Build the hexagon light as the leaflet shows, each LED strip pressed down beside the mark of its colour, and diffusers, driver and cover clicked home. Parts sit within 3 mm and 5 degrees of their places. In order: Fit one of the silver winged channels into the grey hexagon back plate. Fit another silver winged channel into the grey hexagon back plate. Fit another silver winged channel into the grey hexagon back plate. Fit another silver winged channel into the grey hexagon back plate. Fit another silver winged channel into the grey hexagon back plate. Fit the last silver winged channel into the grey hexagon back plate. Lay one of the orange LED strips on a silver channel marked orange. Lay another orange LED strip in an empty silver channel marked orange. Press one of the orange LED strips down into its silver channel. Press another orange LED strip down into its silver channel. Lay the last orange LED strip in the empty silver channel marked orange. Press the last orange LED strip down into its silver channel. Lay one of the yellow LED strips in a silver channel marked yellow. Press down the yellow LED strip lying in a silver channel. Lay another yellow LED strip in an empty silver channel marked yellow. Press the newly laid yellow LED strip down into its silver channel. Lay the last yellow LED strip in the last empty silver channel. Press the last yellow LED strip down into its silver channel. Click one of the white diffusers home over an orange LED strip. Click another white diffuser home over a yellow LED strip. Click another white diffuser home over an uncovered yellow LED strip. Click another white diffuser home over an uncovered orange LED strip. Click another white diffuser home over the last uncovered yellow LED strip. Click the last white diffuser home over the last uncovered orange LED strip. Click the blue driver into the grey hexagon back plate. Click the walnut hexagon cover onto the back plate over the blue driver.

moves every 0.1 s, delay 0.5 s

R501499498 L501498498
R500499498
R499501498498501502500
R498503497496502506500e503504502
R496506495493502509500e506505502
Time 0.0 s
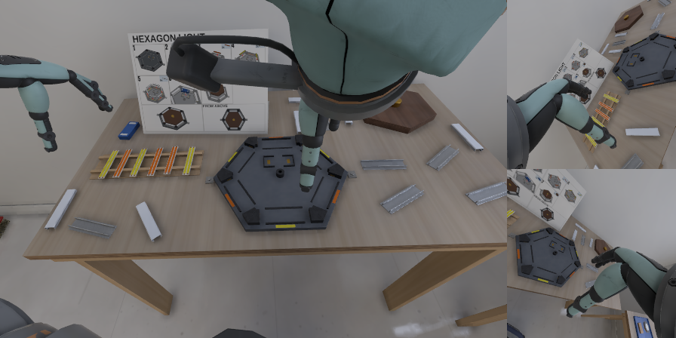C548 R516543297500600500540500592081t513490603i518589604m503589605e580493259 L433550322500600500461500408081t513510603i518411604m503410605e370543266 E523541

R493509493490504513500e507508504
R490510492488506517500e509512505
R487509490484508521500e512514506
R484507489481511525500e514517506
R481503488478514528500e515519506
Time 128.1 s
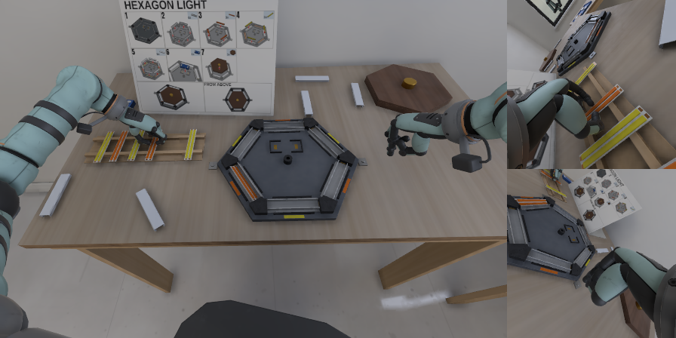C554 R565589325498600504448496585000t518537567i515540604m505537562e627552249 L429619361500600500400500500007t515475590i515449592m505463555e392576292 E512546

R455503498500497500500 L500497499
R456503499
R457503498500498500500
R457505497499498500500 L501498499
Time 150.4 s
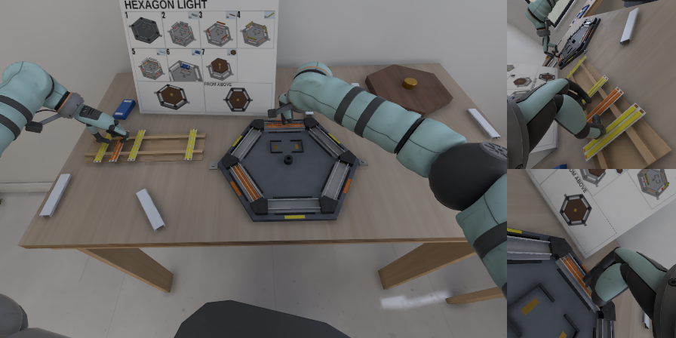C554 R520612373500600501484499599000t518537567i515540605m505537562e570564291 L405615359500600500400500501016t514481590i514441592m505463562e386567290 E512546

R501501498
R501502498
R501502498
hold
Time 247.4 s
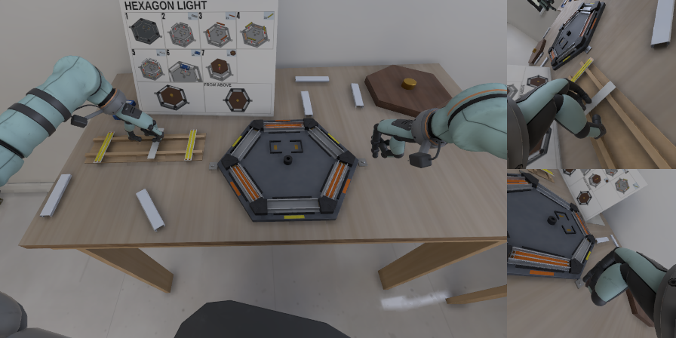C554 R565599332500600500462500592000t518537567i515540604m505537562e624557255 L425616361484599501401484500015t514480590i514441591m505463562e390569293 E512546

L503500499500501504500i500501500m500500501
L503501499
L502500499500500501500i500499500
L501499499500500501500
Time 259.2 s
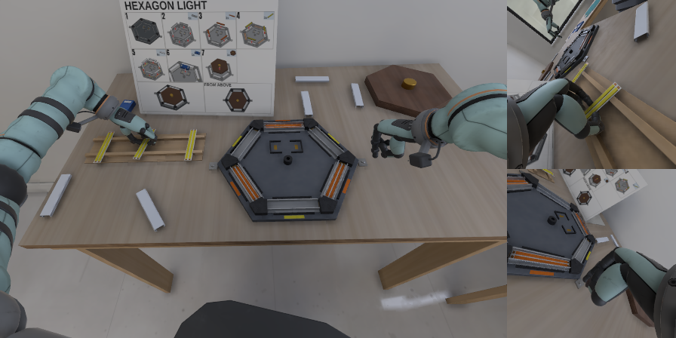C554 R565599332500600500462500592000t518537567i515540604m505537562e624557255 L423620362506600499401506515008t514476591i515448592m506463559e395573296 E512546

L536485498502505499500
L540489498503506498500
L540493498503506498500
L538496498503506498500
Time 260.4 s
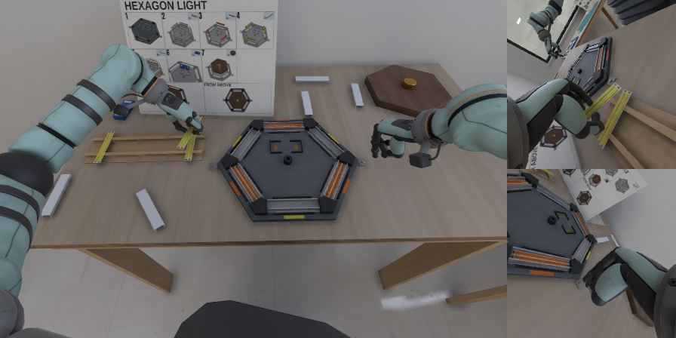C554 R565599332500600500462500592000t518537567i515540604m505537562e624557255 L460609360511599507407508535008t514476591i515448592m506463559e403574302 E512546

L528502499503504499500
L522502498502503499500
L517502497502503499500
L512502497
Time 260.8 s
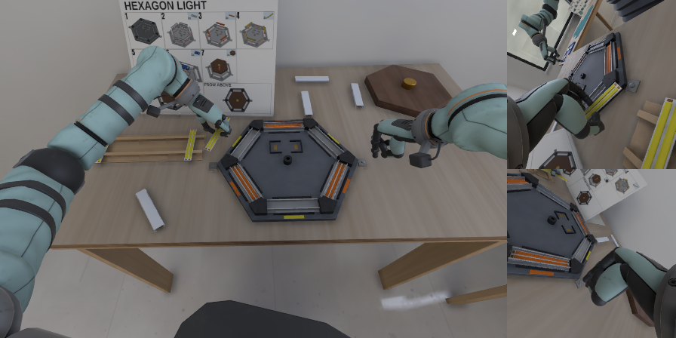C554 R565599332500600500462500592000t518537567i515540604m505537562e623557255 L478610360513599510410508543008t514476591i515448592m506463559e412577306 E512546

L508501498501501499500
L505501499
L502501499
hold
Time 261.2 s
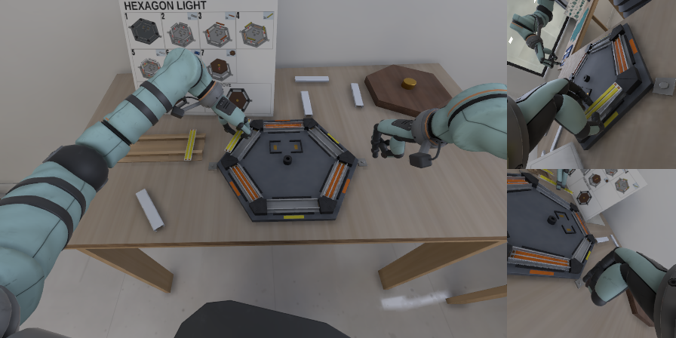C554 R565599331500600500462500592000t518537567i515540604m505537562e623557255 L490612359515598512413507549008t514476591i515448592m506463559e421578309 E512546

hold
hold
hold
hold
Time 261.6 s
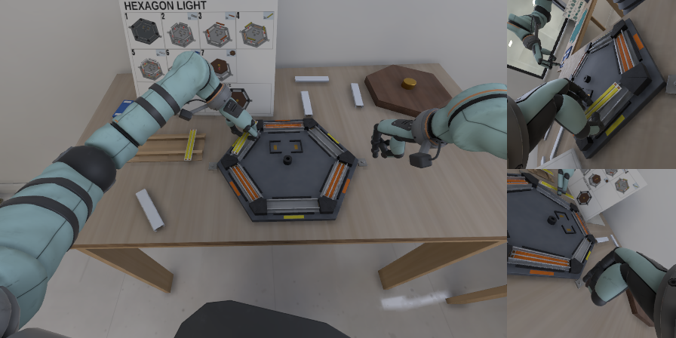C554 R565599331500600500462500592000t518537567i515540604m505537562e623557255 L493613359516598513414507550008t514476591i515448592m506463559e424579309 E512546

L499499499
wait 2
L499499498
L499501498
L499502498500499499500
L499502498
L499502498500499500500
L499502499
L499500499500501500500
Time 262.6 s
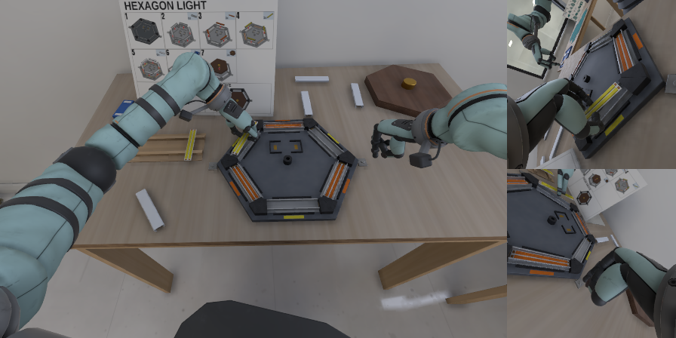C554 R565599331500600500462500592000t518537567i515540604m505537562e623557255 L493614359516598513414507550008t514476591i515448592m506463559e424580309 E512546

L499499498
L499499498500501500500
L499500499500501500500
L500500499500501500500
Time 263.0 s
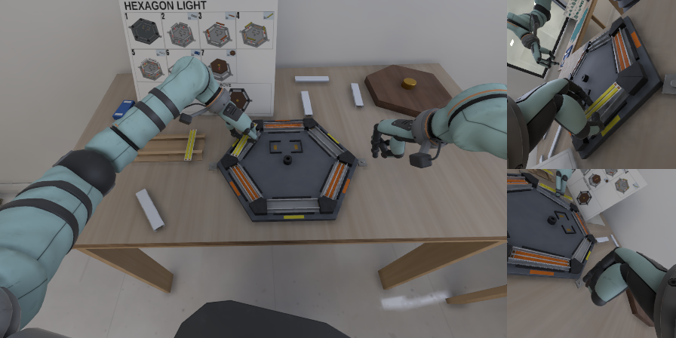C554 R565599331500600500462500592000t518537567i515540604m505537562e623557255 L493615359516598513413508549008t514476591i515448592m506463559e424581308 E512546

L500499499500501500500
L499499499501501500500
L499499499501501499500
L500499499
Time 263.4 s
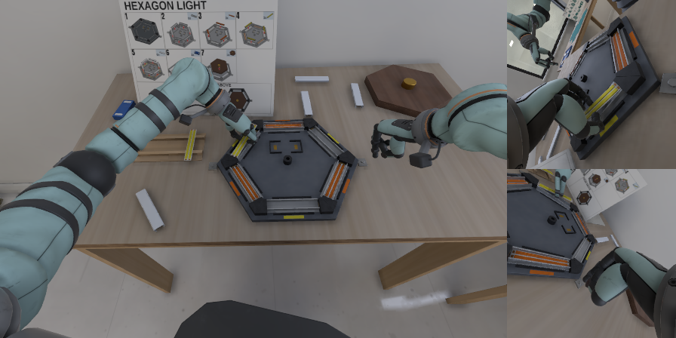C554 R565599331500600500462500592000t518537567i515540604m505537562e623557255 L493616358517598513414508550008t514476591i515448592m506463559e424581308 E512546

L500499498
L500499498
L500500498500499500500
hold
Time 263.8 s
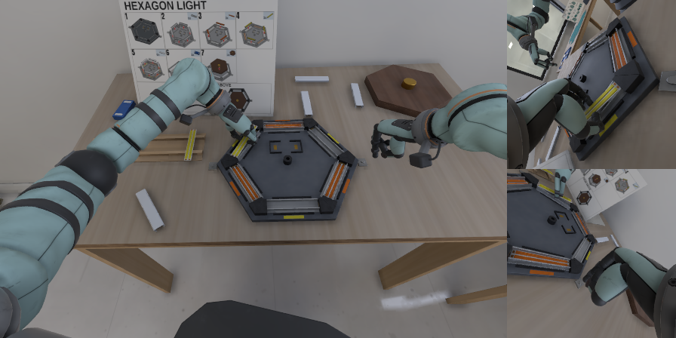C554 R565599331500600500462500592000t518537567i515540604m505537562e623557255 L493616358517598513415508552008t514476591i515448592m506463559e424581308 E512546

hold
L499498499
L499498500501500499500
L499498500502499498500
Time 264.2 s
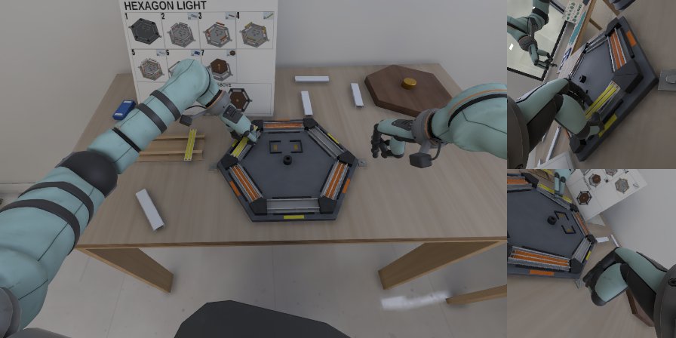C554 R565599331500600500462500592000t518537567i515540604m505537562e623557255 L493617358518598513415508552008t514476591i515448592m506463559e424582308 E512546

L499498499503499498500
L499499498503499499500
L500498498503500499500
L500498499
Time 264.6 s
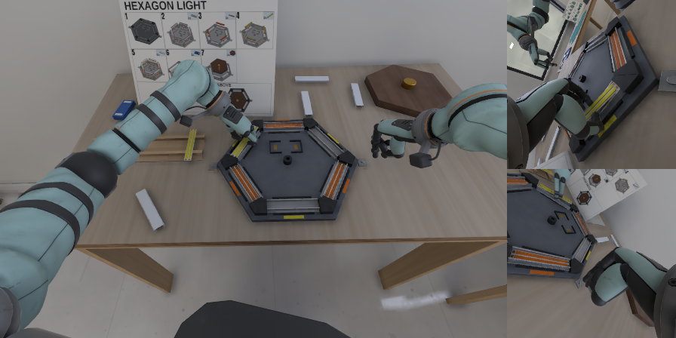C554 R565599331500600500462500592000t518537567i515540604m505537562e623557255 L493617358517598513415508551007t514476591i515448592m506463559e424582308 E512546

L500499499500500499500
hold
hold
hold
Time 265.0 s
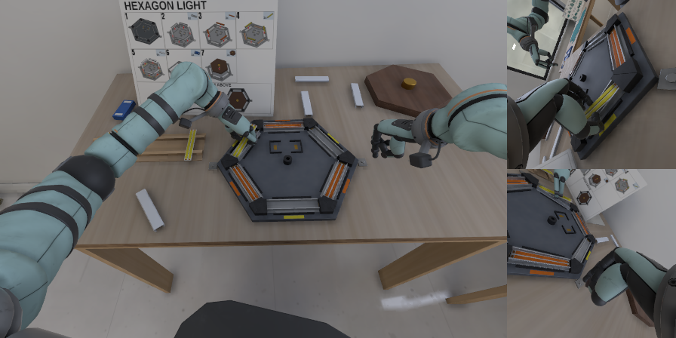C554 R565599331500600500462500592000t518537567i515540604m505537562e623557255 L493617359519597517414508551007t514476591i515448592m506463559e423583307 E512546

L499498499t500499500i500501500
Lt500501500i500499500
L500498499t500502500i500498500
Lt500503500i500498500
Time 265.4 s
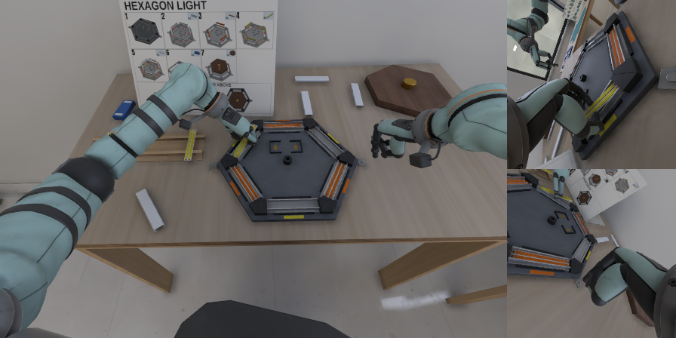C554 R565599332500600500462500592000t518537567i515540604m505537562e623557255 L493617359521596518414509551007t514476591i515448592m506463559e422584307 E512546

Lt500503500i500497500
Lt499504500i499494500m500500501
Lt499502500i499495499m500500502
Lt500501500m500500503
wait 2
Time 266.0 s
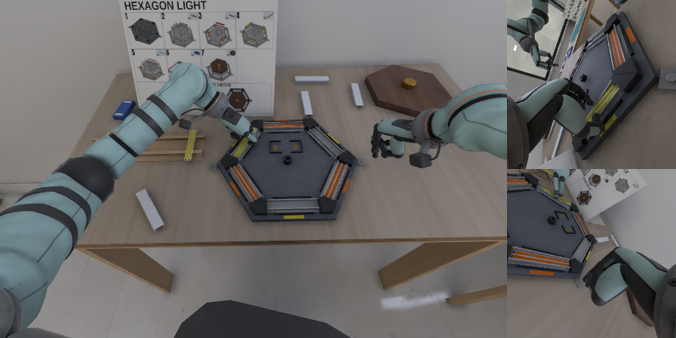C554 R565599332500600500462500592000t518537567i515540604m505537562e623557255 L493617359521596518414509551011t514478591i515446592m506463559e422584307 E512546

hold
R497499500 L499495499
R494499501 L498490499
R488498502 L493485499500499500500
R482498504500499500500 L487481498499498501500
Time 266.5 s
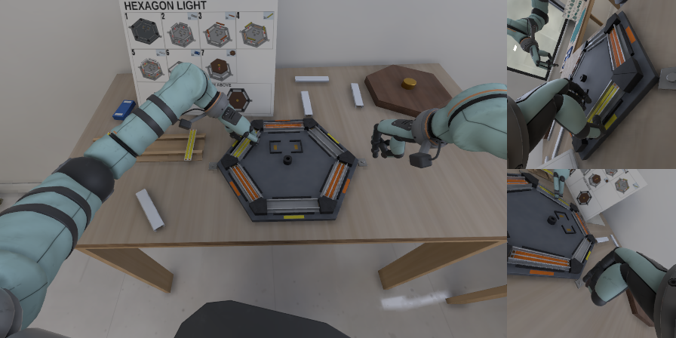C554 R565599332500600500462500592000t518537567i515540604m505537562e623557255 L493617359521596518414509551016t514481591i514441591m506463562e422584307 E512546

R476497507 L477480498498497501500
R473498508500499500500 L469480499498495500500m500500501
R471498509501498500500 L463485499497494501500
R470498509 L461490499497494501500
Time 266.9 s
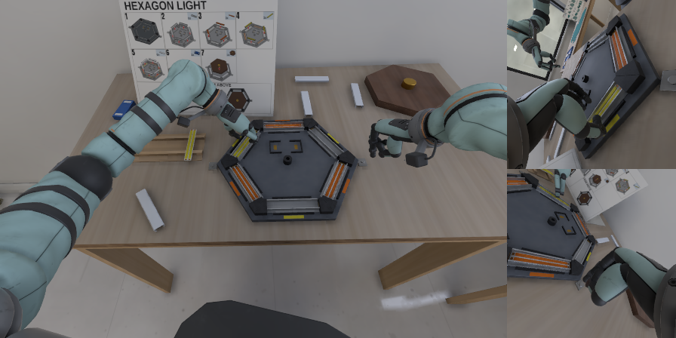C554 R563599332500600500462500592000t518537567i515540604m505537562e623558256 L492614359521596518414509551016t514481591i514441591m506463562e422583307 E512546

R470498509500499500500 L460493500497495501500
R470498509500498500500 L459494501496494501500
R471498509 L459495501497494502500
R472499508501499501500 L459496500497494502500
